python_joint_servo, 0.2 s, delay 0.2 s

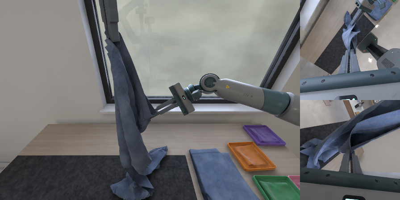R joints 88 44 -83 106 -55 48 -97, 580 -12 467, -4 84 -53, 56 46 69, 5. L joints 137 20 -91 74 131 -114 -158, 516 98 778, 0 0 -100, -66 -75 0, 4. Torso joints 862. Base. Head 0 32. Camera 147 -1 809, 85 0 -53, 0 -100 0
right.servo_j([1.543, 0.761, -1.444, 1.856, -0.956, 0.838, -1.690])
right.gripper.move(0.005)
left.servo_j([2.391, 0.345, -1.584, 1.296, 2.282, -1.996, -2.757])
left.gripper.move(0.004)
torso.move(0.862)
base.move(0.000, 0.000, 0.000)
head.move(0.000, 0.551)

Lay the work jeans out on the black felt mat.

right.servo_j([1.651, 0.774, -1.442, 1.791, -0.953, 0.934, -1.669])
right.gripper.move(0.004)
left.servo_j([2.430, 0.418, -1.550, 1.509, 2.188, -1.878, -2.712])
left.gripper.move(0.000)
head.move(0.000, 0.553)
